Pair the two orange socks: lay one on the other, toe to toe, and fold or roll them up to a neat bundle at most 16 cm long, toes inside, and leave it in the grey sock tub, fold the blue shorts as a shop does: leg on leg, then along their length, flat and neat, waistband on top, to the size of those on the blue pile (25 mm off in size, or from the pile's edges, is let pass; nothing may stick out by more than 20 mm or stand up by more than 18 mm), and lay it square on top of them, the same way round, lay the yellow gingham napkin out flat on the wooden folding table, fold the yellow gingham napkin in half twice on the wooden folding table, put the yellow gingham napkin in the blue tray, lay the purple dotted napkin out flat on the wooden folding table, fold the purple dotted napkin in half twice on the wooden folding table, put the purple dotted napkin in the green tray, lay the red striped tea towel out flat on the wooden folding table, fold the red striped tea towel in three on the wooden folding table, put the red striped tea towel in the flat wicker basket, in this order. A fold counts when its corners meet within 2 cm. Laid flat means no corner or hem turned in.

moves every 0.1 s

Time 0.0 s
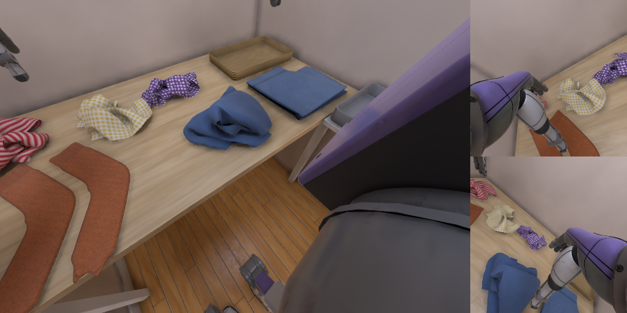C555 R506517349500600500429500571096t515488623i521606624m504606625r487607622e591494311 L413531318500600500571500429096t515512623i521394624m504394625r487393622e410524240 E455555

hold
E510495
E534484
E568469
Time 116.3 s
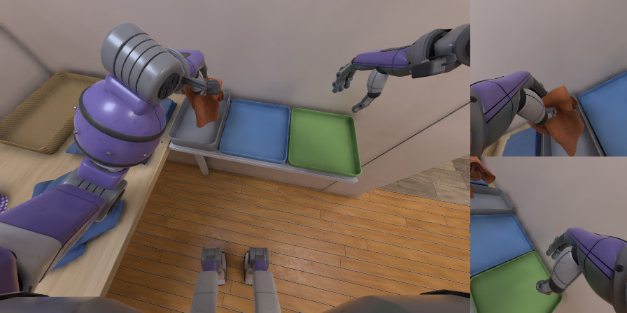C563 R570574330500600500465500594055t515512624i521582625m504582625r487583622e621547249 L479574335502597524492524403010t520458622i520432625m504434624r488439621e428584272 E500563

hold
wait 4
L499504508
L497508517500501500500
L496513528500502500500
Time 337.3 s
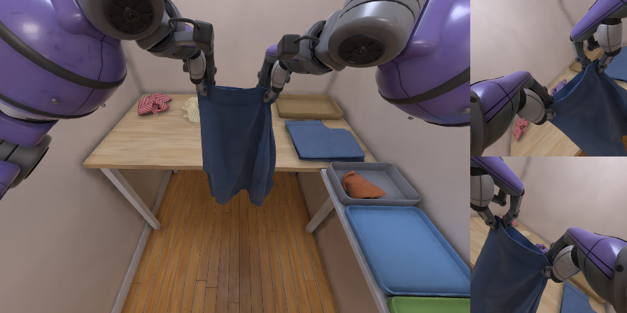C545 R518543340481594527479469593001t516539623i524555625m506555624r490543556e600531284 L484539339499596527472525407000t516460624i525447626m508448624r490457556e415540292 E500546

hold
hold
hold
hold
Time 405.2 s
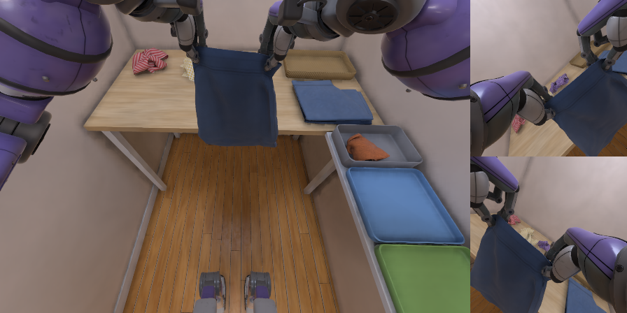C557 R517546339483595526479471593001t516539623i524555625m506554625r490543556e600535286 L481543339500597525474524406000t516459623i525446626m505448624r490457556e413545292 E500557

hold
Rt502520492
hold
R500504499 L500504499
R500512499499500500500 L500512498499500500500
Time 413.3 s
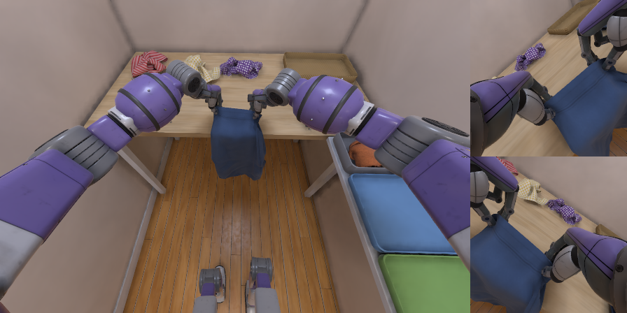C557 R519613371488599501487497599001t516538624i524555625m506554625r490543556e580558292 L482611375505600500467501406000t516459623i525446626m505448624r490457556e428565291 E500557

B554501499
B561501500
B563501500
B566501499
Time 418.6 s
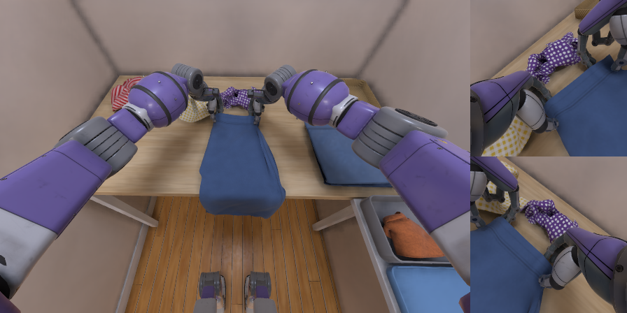C557 R519620374491598485483513598034t515522624i524571626m506571625r490540566e570557296 L482620376508598484470487405035t515478624i524428625m506428625r490460566e438563294 E500557

hold
hold
hold
R500491499t500496500i500504500m500504500 L500490500t500505500i500496500m500496500
R500481498t500492500i500508500m500508500 L499481498t500508500i500492500m500492500
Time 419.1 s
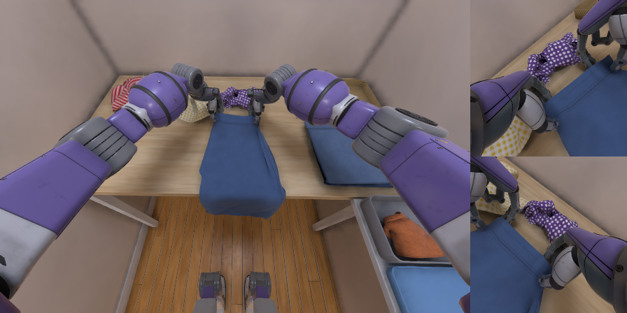C557 R519618374491598485483513598036t515522624i524572626m506572625r490540566e571557296 L482619376508598484470487405037t515479624i524427625m506427625r490460566e437562294 E500557

R502473493501497500500 L498474494501503500500
R503472486502493500500 L497474487502508500500
R506479479503488499500e529491491 L495479480503512501500i500499500
R508487473504485499500 L493486474504515501500
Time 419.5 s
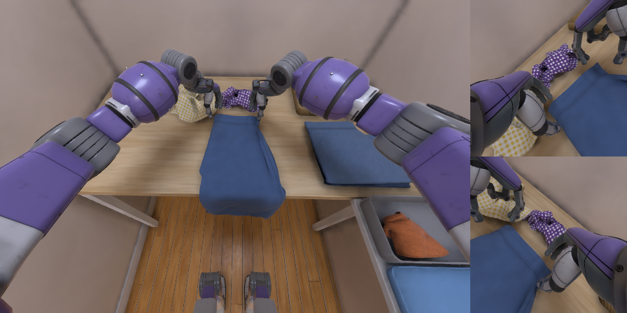C557 R521608368493599487473510596050t515515624i524579626m506579625r490540566e580553294 L480608371505599487461490409050t515485624i524421625m506420625r490460566e429562292 E500557

R510490470504483499500 L492490472504518500500
R510491469504482499500 L492491471504519500500
R509491470504482499500 L492490472504518500500e472498485
R509491469504482499500 L492491472504518500500
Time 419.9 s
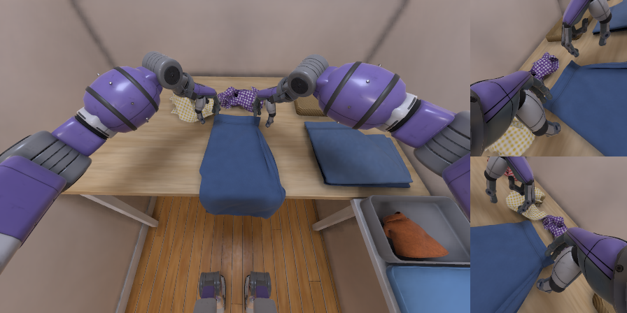C557 R525604356497600493450504586050t515514624i524579626m506579625r490540566e593552287 L477604359502600493438496421050t515486624i524421625m506420625r490460566e416563285 E500557

R510491469504483499500 L492491472504518500500
R509492470504483499500 L493492471504518500500
R508496472503482500500 L494495473503518499500
R507500473502482501500 L496499475502518498500
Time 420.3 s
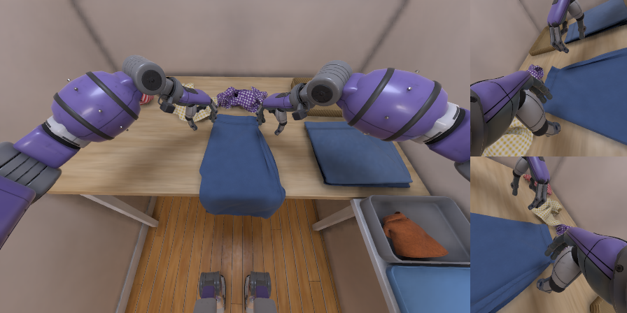C557 R529600343499600500429500571050t515514624i524579626m506579625r490540566e603550279 L474601347500600499420500440050t515486624i524421625m506420625r490460566e406562278 E500557

R506504475502483502500 L498504477502518498500
R505506476501483503500 L499507477501518497500
R504507477501483503500 L500508477500518497500
R503508476501482503500e510497488 L501508477500519497500
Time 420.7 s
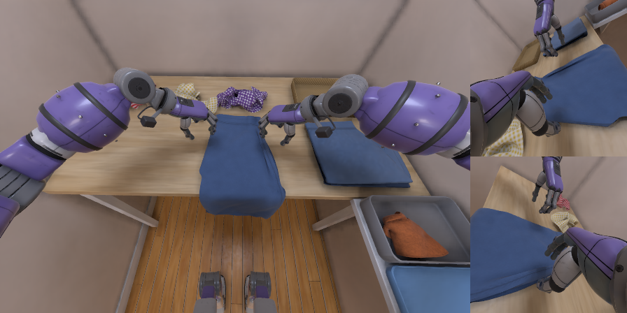C557 R531603332496600502414495550050t515514624i524579626m506579625r490540566e609549272 L473603337504600501407505464050t515486624i524421625m506420625r490460566e402563273 E500557

R504508477501483503500 L500508478500518497500
R505509477501483503500 L500509478500518496500
R504509476501482503500 L501508478500518496500
R503508477501483503500 L501508479500518497500
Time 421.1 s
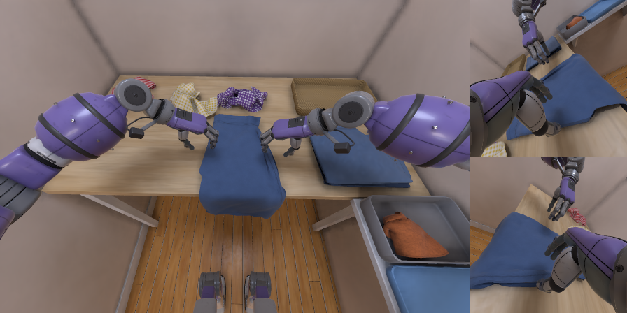C557 R533606322491600502404490526050t515514624i524579626m506579625r490540566e613549267 L474606327510600500401510491050t515486624i524421625m506420625r490460566e401565270 E500557

R503507481500486502500 L500507482501515498500
R503504487500490502500 L500505487500510499500
R501502493500495501500 L500502494500505499500
R500501497500498500500
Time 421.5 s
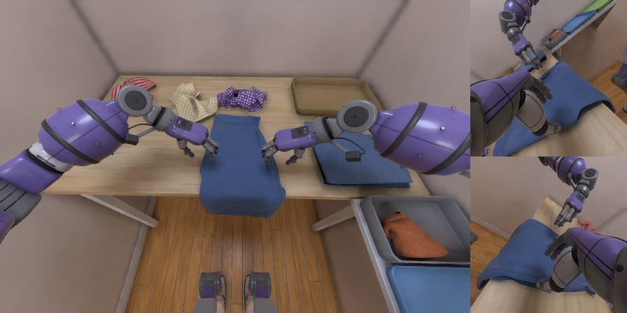C557 R533608316488599502401487511050t515514624i524579626m506579625r490540566e614550264 L474608322512599500401512507050t515486624i524421625m506420625r490460566e400566269 E500557

L500500500
hold
R500502501 L500501500
R500508500 L499508499500501500500
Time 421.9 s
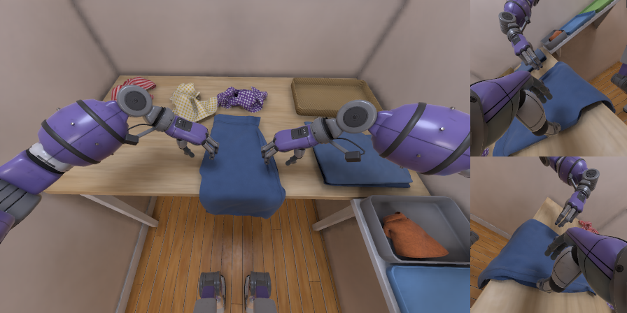C557 R533608316488599501401488510050t515514624i524579626m506579625r490540566e614550264 L474608322512599500401512507050t515486624i524421625m506420625r490460566e400566269 E500557

R499515500500499501500 L499516498
R499519500 L500519497499501499500
R499518500 L500518497
R499517499500499501500 L500516497500501499500e500503498
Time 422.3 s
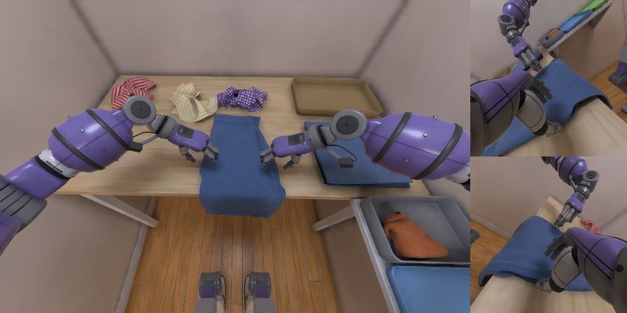C557 R533615316487599501401487510050t515514624i524579626m506579625r490540566e612554264 L474616320513599498401513509050t515486624i524421625m506420625r490460566e402569267 E500557

R499514500 L500514498
R499512500 L499512499
R500510501 L500510500
R500510500 L500509500
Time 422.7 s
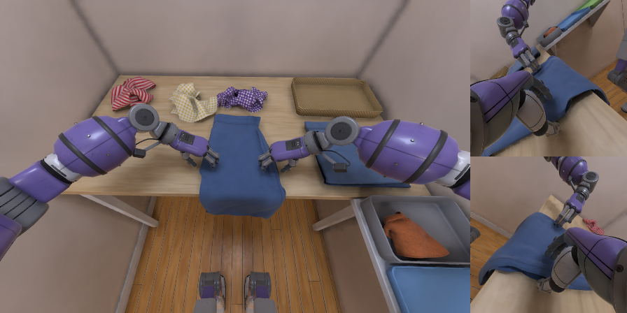C557 R533621316486599501401486509050t515514624i524579626m506579625r490540566e611556264 L474621320514599499401514509050t515486624i524421625m506420625r490460566e402570266 E500557

R500509500e499500501 L500509500
R500505500 L500506500
hold
hold
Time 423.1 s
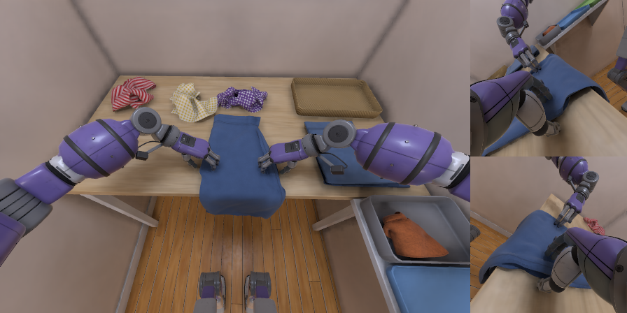C557 R533623316486599501401486509050t515515624i524579626m506579625r490540566e611556265 L474623320514599499401514509050t515485624i524421625m506420625r490460566e403571267 E500557

R498501500500500502500t500504500i500497500m500497500 L502502500500500498500t500497500i500503500m500502500
R496502500501500504500t500509500i500491500m500492500 L504502500500500496500t500492500i500508500m500508500
R494502501501500505500t500513500i500488500m500488500 L505503500499500495500t499488500i500512500m500512500
R494503501500500505500t500512500i500487500m500488500 L506503499499500495500t500488500i500512500m500512500
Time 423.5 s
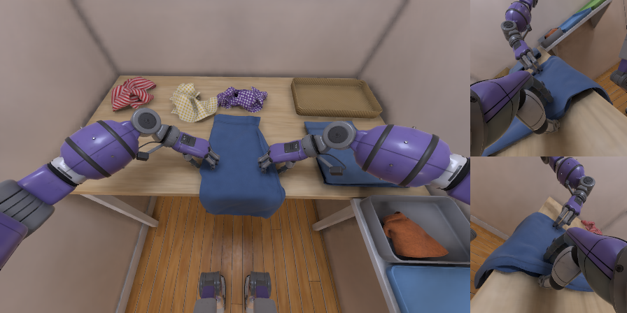C557 R531623316481598502402481509031t515523624i524569626m506569625r490540566e610558265 L475623320518598498402518509033t515478624i524431625m506430625r490460566e403572266 E500557

R493503501500500505500t500510500i500487500m500488500 L506504499499500494500t500490500i500512500m500512500
R494503500500500505500t500510500i500494500m500495500 L506504499499500495500t500491500i500505500m500507500
R495503500t500505500i500495500m500494500 L504504499500500497500t500491500i500505500m500505500
R498503500t500504500 L502503500500500498500t500496499i500504499m500503499
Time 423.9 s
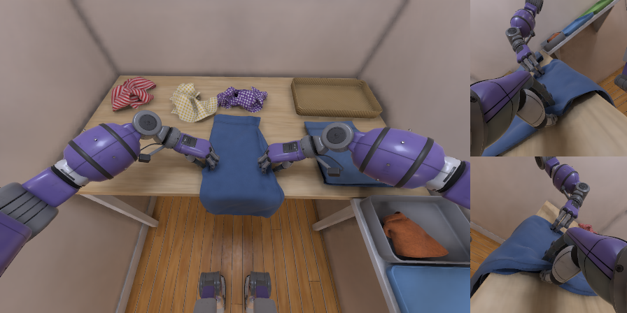C557 R529623317476597502403476509014t515531625i524560626m506561626r490540566e610559264 L477623320523597498403523509014t515468624i524439626m506440625r490460566e404573266 E500557

Rt500505499i499495499m500497499 L501503500t502484494i498512496m500510496r500500498
Rt501518494i498489496m499491496r500500498 Lt503473488i497517494m499516493r500500497
Rt502526490i497486495m499488494r500500497 Lt503474489r500500497
Rt502520493i498490496m499491496r500500497 Lt502479490r500500497
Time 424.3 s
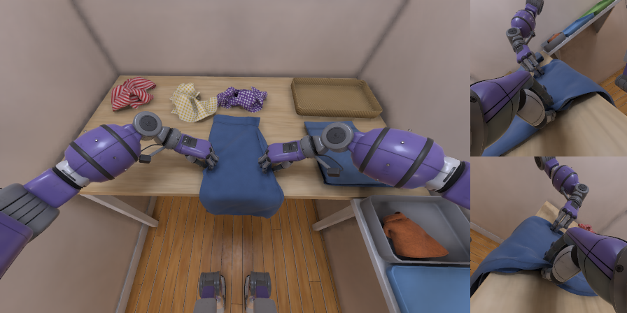C557 R529623317476597502403476509005t515537623i523557625m506557625r490540564e610560264 L478624320524597498403524509000t516461622i523446624m506447623r490460563e404574265 E500557

Rt502518493i498489496m500491496r500500497 Lt502481492m500509496r500500497
R500502500t502518493r500500497 L500500500i498512496m500510496r500500497
Rt502519493r500500497 L500499500t502482493r500499497
R500501499500500500500i498488496r500501497 L500498500r500499497
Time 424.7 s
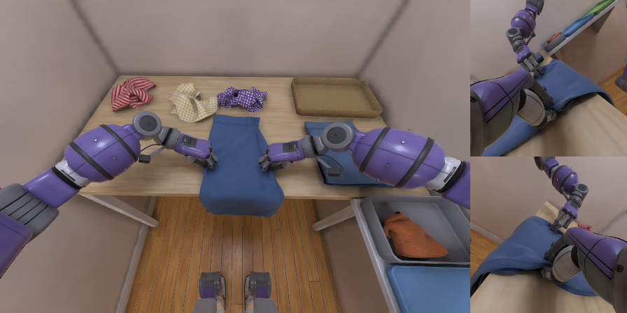C557 R529623316476597502403476509004t515538623i523557625m507557625r490540560e610559264 L478623320524597498403524509000t516462622i523447625m507447624r490459559e404573265 E500557

Rm499490495r500501497
Rt502519492i498487495m499489495 Li498512496r500499498
Rr500501498 Lt501481493
Lm498510496r500499499
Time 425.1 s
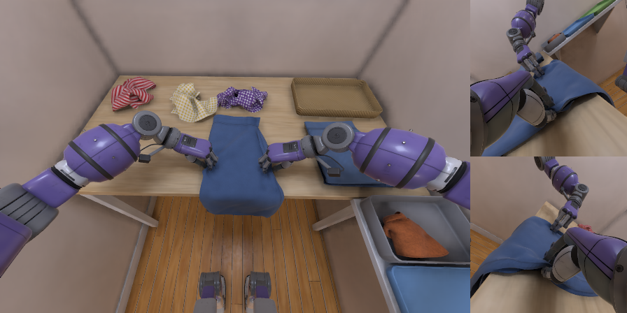C557 R529623316476597502403476509004t515538623i523556626m507557625r490542557e610559264 L478623320524597498403524509000t516462623i523448625m507448624r490458556e404573265 E500557

Rr500501499 Lr500499499
Rt502520492r500501499 Li498512495m499510495
Lt502480492m500510495
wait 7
R500499500500500501500 L499498501500500499500
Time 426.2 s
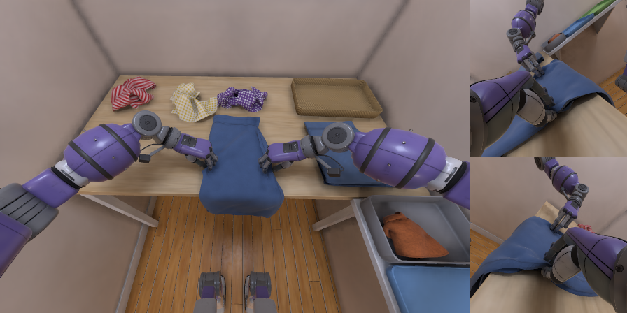C557 R528622316476597502403475509004t515538623i523556626m507557625r490543556e610559264 L478623320524597498403524509000t517463623i524448625m505449625r490457555e404573265 E500557

R500497500 L499495501
R501493501500500502500 L499492501500500498500
R501490502500500504500 L500490502500500496500
R501489502501500504500 L499489502499500496500
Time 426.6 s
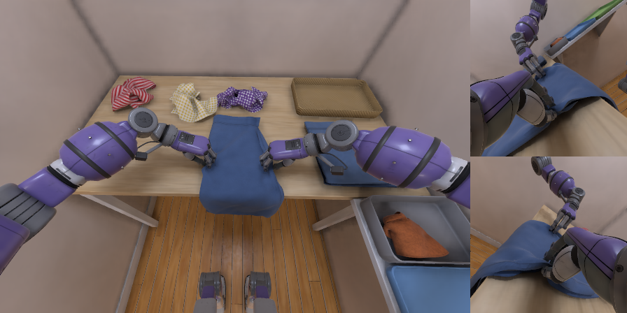C557 R529619317471596502405471509002t515538623i523556625m506555624r490543556e611559263 L477619320528596498405529509000t517463623i524448625m505449625r490457555e403573265 E500557

R501489502501500504500 L499488502499500496500
R501488502500500504500 L499488502500500496500
R501489501500500504500 L499489501500500496500
R500488502501500504500 L499489501499500496500
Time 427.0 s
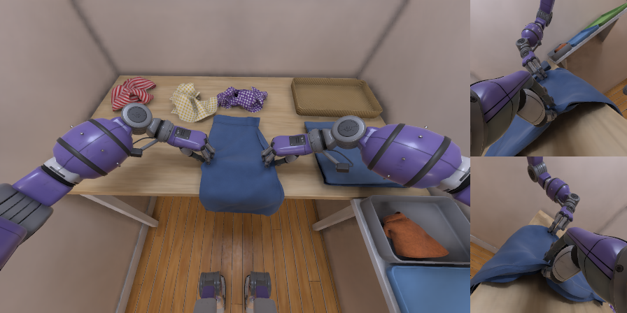C557 R529614317466594503406466508002t515538623i523555625m506555624r490543556e612558262 L477614321534594497406534509000t517463623i524448625m505449625r490457555e403572265 E500557

R500489501500500504500 L499489501499500496500
R501489501500500504500 L499489502500500496500
R502489501500500504500 L500489502500500496500
R501491501500500503500 L500491501499500497500
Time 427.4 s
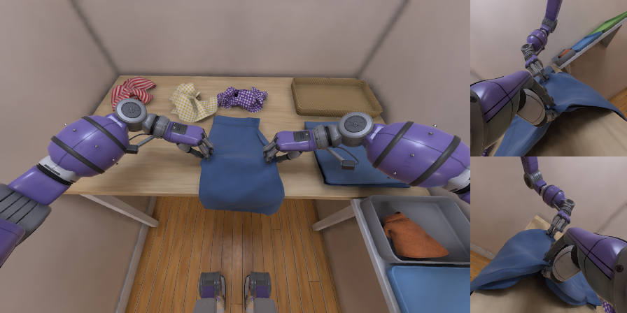C557 R529609318461592503408461508002t515538623i523555625m506555624r490543556e613558260 L477609321539592497409539509000t517463623i524448625m505449625r490457555e402572264 E500557

R500494501500500502500 L499494501499500498500
R500496501 L499497501
hold
hold
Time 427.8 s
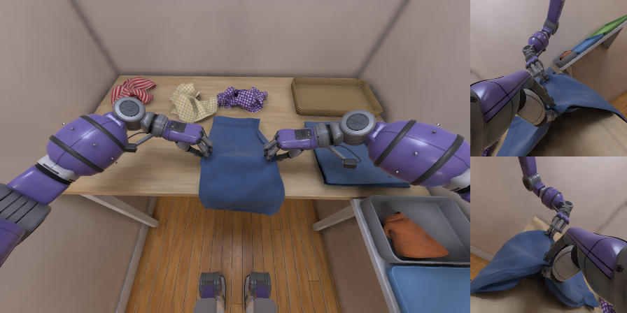C557 R529608318460591503409459508002t515538623i523555625m506555624r490543556e613558260 L477608322540591496409541508000t517463623i524448625m505449625r490457555e402572265 E500557

hold
hold
hold
hold
hold
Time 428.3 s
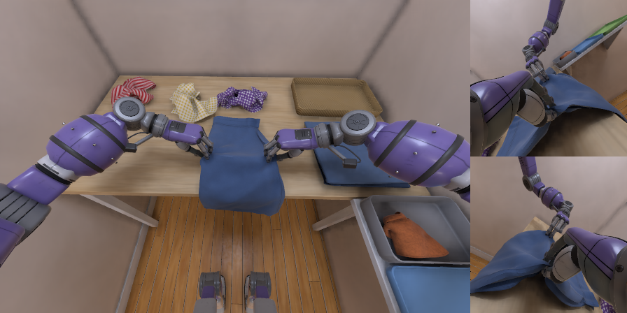C557 R529608318460591503409459508002t515538623i523555625m506555624r490543556e613558260 L477608322540591496409541508000t517463623i524448625m505449625r490457555e402572265 E500557

R500495502501500500500 L500494503501499500500
R501489505501500501500 L500488506501499499500
R502482509502500502500e502492504 L501482508502499498500
R503478511502500502500 L502479510502498498500
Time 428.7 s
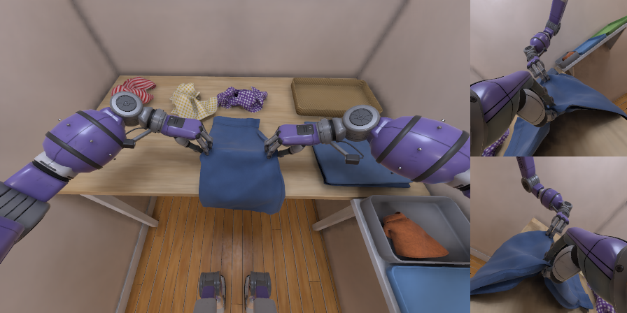C557 R529604320458591505410458508002t515538623i523555625m506555624r490543556e613556261 L477604324542591498410542508000t517463623i524448625m505449625r490457555e402571266 E500557

R503476512502500502500 L501476512502498498500
R503475512503500502500 L501475513502498498500e499491508
R502475512503500502500m499491496 L501475513502498497500e499491508
R502476512502500502500 L501475512502498497500
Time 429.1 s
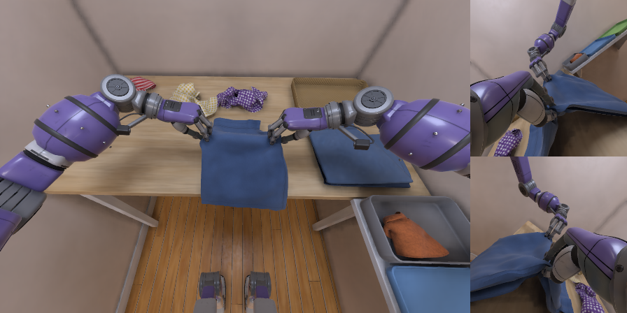C557 R530593325456589509411455506002t515538623i523555625m506555624r490543556e614553263 L478593329545589502411544506000t517462623i524448625m505449625r490457555e402567269 E500557

R502476513502500502500 L501475513502497498500
R502477514503500501500 L502477513503497498500
R502478515503501501500 L502478515503498498500
R502480517503501501500 L502480516503498498500
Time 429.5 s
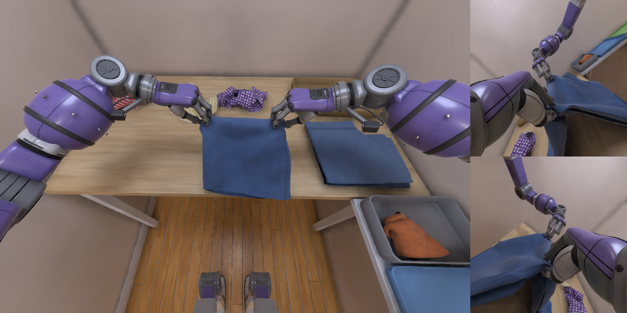C557 R531583332454588512412453505001t515538623i523555625m506555625r490543556e613551266 L479583335547588507412547505000t517462623i524448625m505449625r490457555e403565272 E500557

R502481519503500501500 L502481517503497499500
R502481519503500501500 L502482518503497499500
R502481519503501501500 L502482518503497499500
R503481520503501501500e495493512 L502481518503497499500
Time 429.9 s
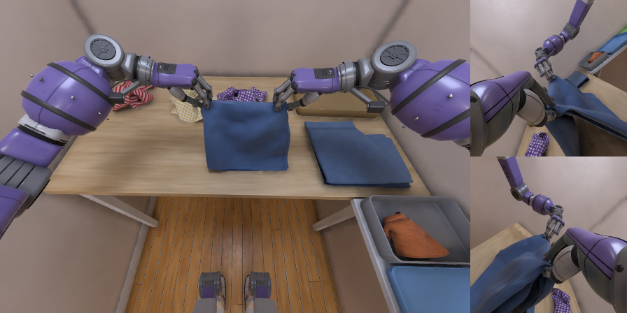C557 R532575340453587516412452503001t515538623i523555625m506555625r490543556e610550270 L480575343548587513413548504000t517462623i524448625m505449625r490457555e405562277 E500557

R503482520503501501500e494492512 L501481518503497499500
R503482520503501501500 L502482518503497499500
R503483521504501501500 L502483519504497499500
R502487522504501500500 L502487520504497499500
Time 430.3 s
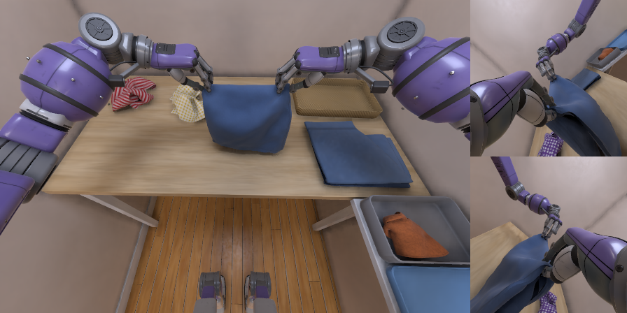C557 R533568349451585521413450502001t515538623i523555625m506555625r490543556e607548276 L480568351549585519413549502000t517462623i524448625m505449625r490457555e409559282 E500557

R502490523504501500500 L502490521504497499500
R502491526504502500500 L501492523504496500500
R501493526504502500500 L501494523504496500500
R500493527505501500500 L501493524505496500500e509491511
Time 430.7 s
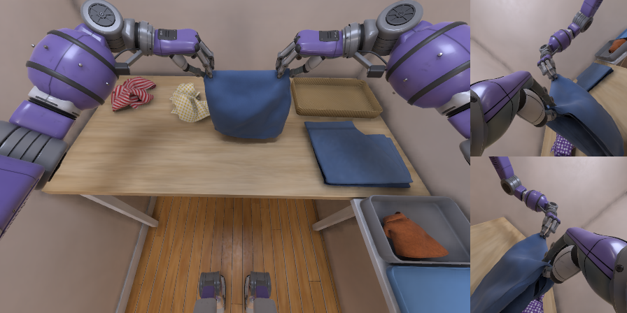C557 R533564360452583526414450501001t515538623i523555625m506555625r490543556e601547282 L481564361549584526413550501000t517462623i524448625m505449625r490457555e413557287 E500557

R501495526505501499500 L501494524505496500500e509491510
R501495525505502499500 L501495523504496500500
R501496520 L501496518503497500500
R501497515502501500500 L501497513503498500500
